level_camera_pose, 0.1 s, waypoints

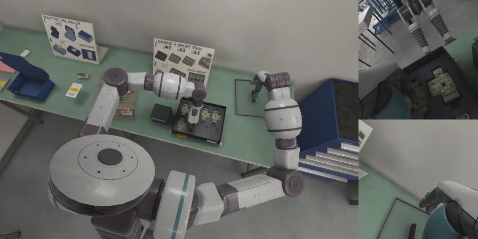R 446 875 591, 0 100 0, 25 0 97, 119, tips 21 -14 152, 30 130 154, 6 130 155. L 76 1063 465, 6 98 17, 14 -17 97, 6, tips 25 -39 134, 27 -77 135, 9 -54 92. Base. Camera 1112, -1 91 41, 100 1 0
R611719398500600500525500597119t500500500i500500500m500500500 L519766366506598517514483597006t500500500i500500500m500500500 B500500500

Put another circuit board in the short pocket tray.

R612719398 L507753364506598516515483597007
